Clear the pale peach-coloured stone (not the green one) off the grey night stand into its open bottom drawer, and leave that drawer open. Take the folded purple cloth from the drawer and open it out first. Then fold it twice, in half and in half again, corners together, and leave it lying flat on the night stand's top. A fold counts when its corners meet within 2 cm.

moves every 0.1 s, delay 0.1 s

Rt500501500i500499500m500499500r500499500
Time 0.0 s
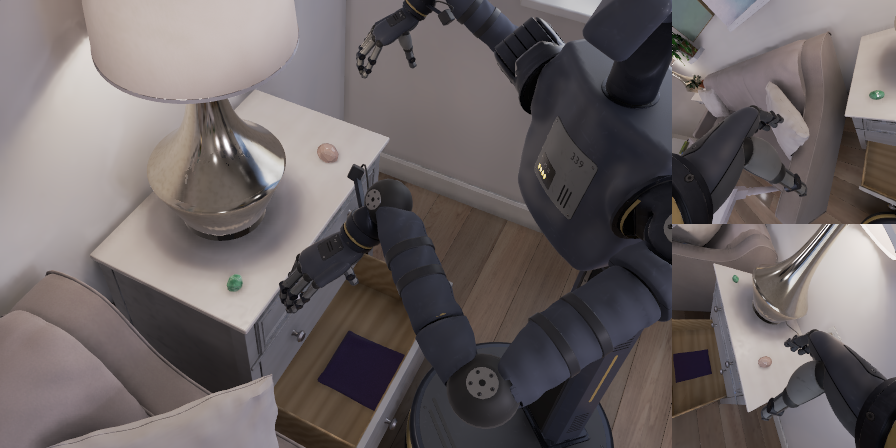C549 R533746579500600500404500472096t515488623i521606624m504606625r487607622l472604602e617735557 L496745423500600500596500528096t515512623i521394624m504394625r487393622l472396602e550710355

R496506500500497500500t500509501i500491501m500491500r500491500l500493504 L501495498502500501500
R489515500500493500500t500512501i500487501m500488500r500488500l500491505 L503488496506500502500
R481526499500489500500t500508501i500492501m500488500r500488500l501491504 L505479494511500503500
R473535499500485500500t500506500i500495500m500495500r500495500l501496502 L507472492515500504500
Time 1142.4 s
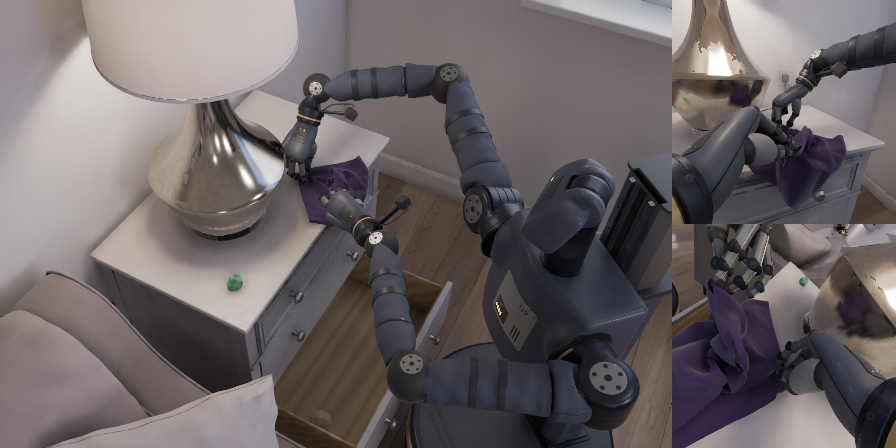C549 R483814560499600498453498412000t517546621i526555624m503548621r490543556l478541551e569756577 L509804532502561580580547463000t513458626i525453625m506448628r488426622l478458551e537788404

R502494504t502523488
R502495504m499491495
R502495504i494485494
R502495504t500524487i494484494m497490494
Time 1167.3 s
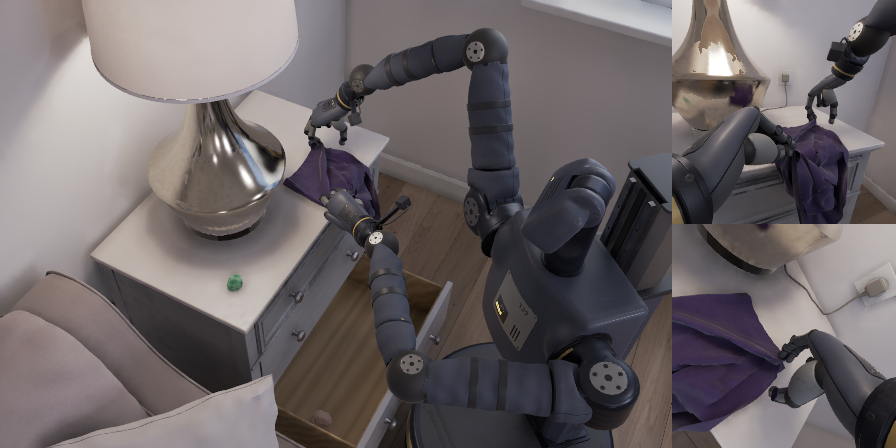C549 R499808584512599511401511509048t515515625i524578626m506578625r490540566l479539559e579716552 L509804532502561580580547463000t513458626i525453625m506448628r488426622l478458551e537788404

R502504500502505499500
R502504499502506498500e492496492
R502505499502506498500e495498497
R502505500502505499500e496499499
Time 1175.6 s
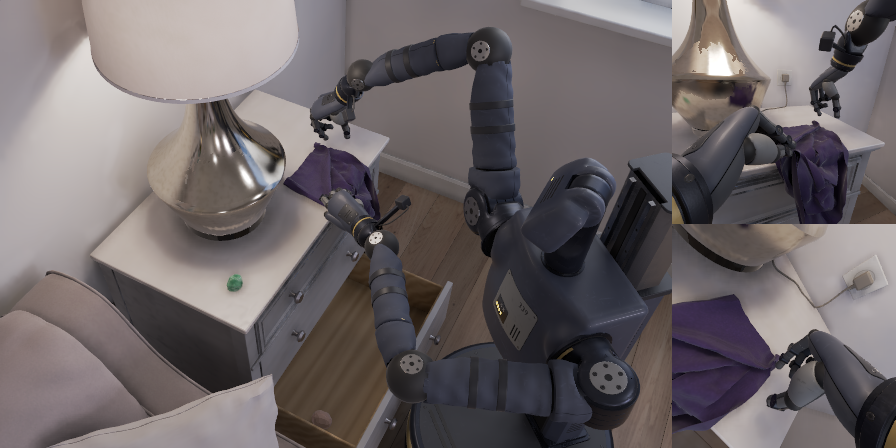C549 R499802585515598512403512519032t513504625i521557626m506544600r490540566l479539559e581714550 L509804532502561580580547463000t513458626i525453625m506448628r488426622l478458551e537788404

R500500500500496500500m499501504
R499500500499493500500m499501504
R498501500499492501500m500501504
R498501501499491501500m500501504
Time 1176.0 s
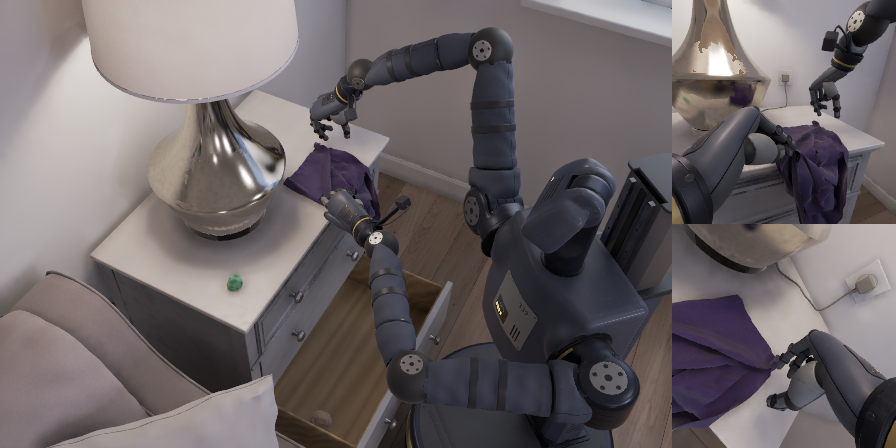C549 R499803585514598512402512514033t513504625i521557625m505546606r490540566l479539559e582716553 L509804532502561580580547463000t513458626i525453625m506448628r488426622l478458551e537788404

R499500500499491500500m500501504
R499500500499491501500m500501504
R498500500500491501500m500502504
R498501500500491500500m500502504
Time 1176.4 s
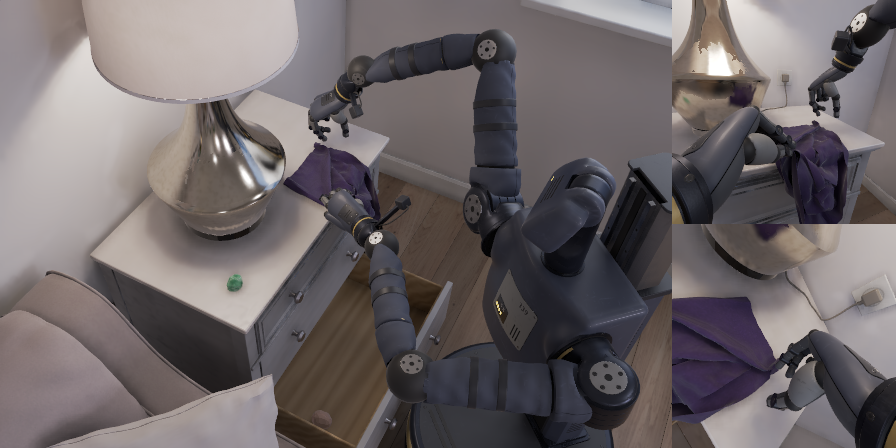C549 R498803585511599513401511500034t513504625i521557625m505547611r490540566l479539559e586722559 L509804532502561580580547463000t513458626i525453625m506448628r488426622l478458551e537788404

R498501500499491500500m500502504
R499501500499491501500m499502504
R499501500499491501500m499502504
R499500500499491500500m500503504
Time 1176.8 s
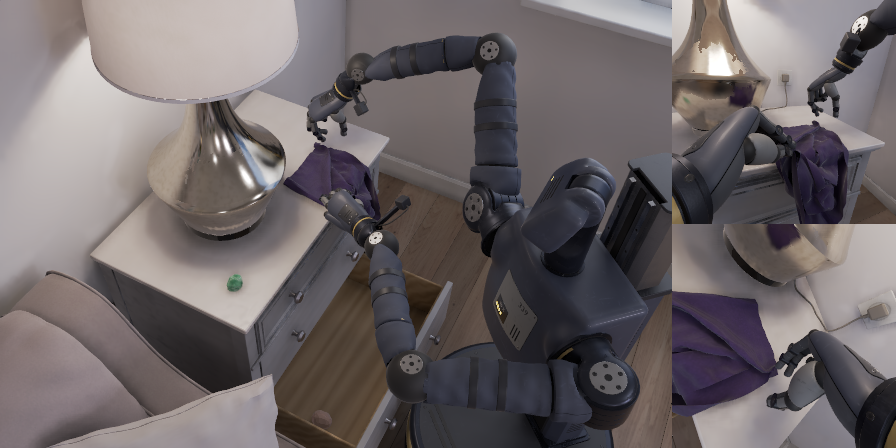C549 R497803585508599513401510486035t513504625i521557625m505550617r490540566l479539559e588727564 L509804532502561580580547463000t513458626i525453625m506448628r488426622l478458551e537788404

R498500500499491500500m500503504
R498501500499491501500m500503504
R499501500499491501500m500503504
R499501500499491500500m500503503
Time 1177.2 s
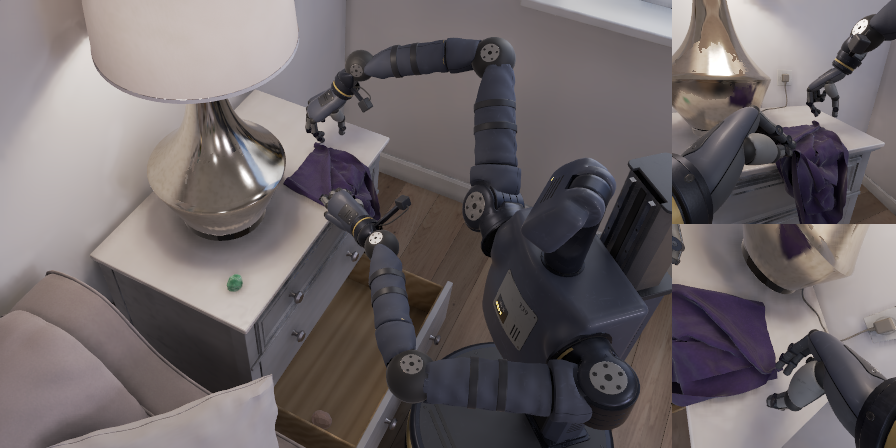C549 R496804586506599513404509472037t513504625i521557625m504554622r490540566l479539559e589733568 L509804532502561580580547463000t513458626i525453625m506448628r488426622l478458551e537788404

R498501501499491500500
R498501500499491500500
R499500500500491501500e499514508
R499500500500491501500
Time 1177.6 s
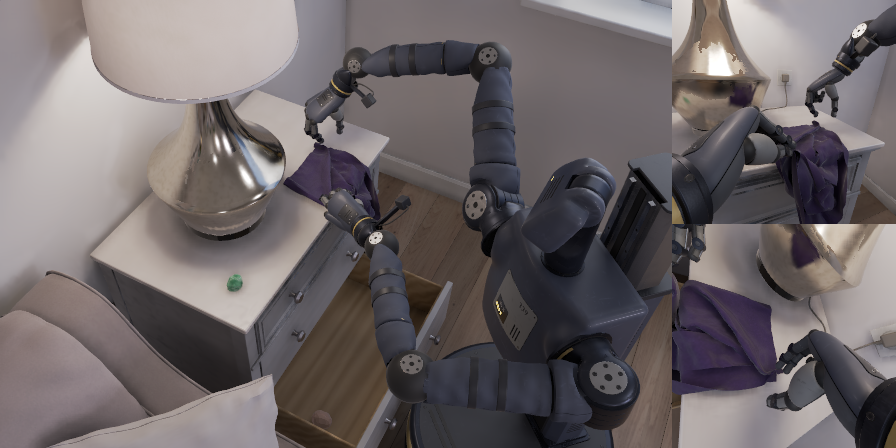C549 R495804586504599512409508459039t513503625i521557625m504557625r490540566l479539559e589738572 L509804532502561580580547463000t513458626i525453625m506448628r488426622l478458551e537788404

R499501501499491500500
R498501500499491500500 L500499500
R498500500499491501500
R499501500499491501500
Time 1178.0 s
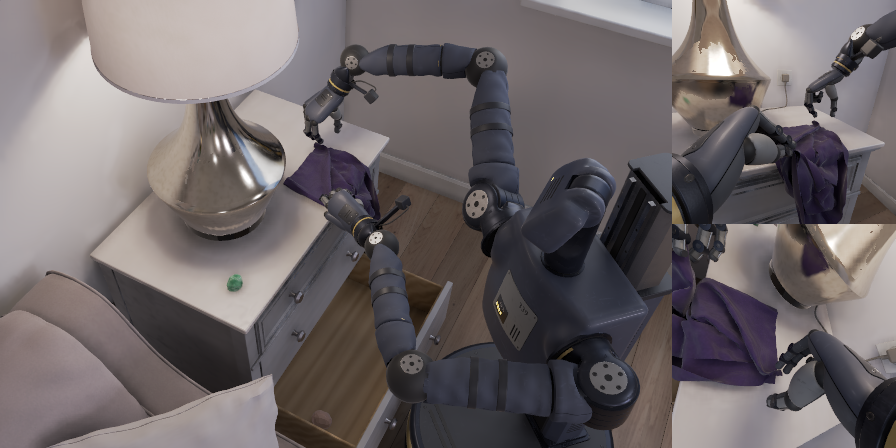C549 R495805586501599512416507447039t513503625i521557625m504557625r490540566l479539559e588744574 L509804532502561580580547463000t513458626i525453625m506448628r488426622l478458551e537788404

R499501500499491500500
R498501500499491500500
R498500500500492500500
R499500500500494500500
